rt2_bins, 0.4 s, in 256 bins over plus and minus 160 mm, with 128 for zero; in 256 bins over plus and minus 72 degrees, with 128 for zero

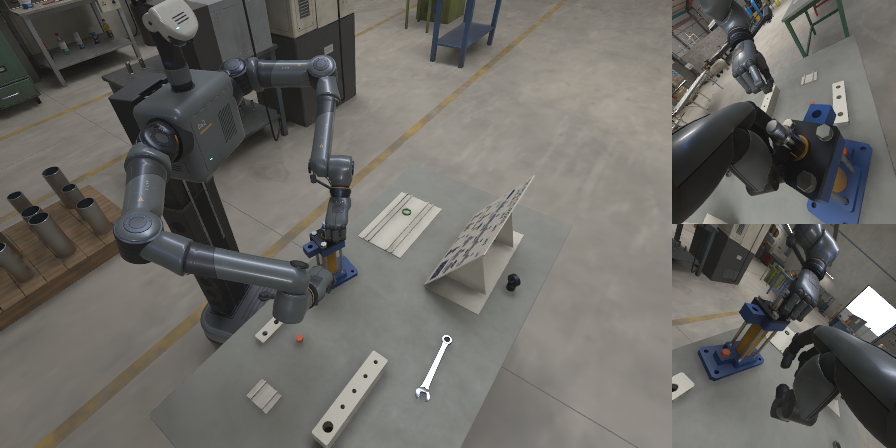R 545 -295 976, 3 28 -96, 11 95 28, 11, tips 17 27 107, 26 66 109, 6 44 75, -13 40 66. L 518 -103 983, -2 -5 -100, -22 97 -4, 0, tips 11 -42 107, 24 -40 98, 6 -44 75, -13 -40 67. Base. Camera 827 -845 1839, -26 66 -70, 95 32 -6

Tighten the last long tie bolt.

0 128 128 128 128 128 128 226 128 128 128 128 128 128 128 128 128 128 128 128 129 128 133 128 128 128 254 127 135 128 129 121 128 128 128 128 128 128 128 128 128 128
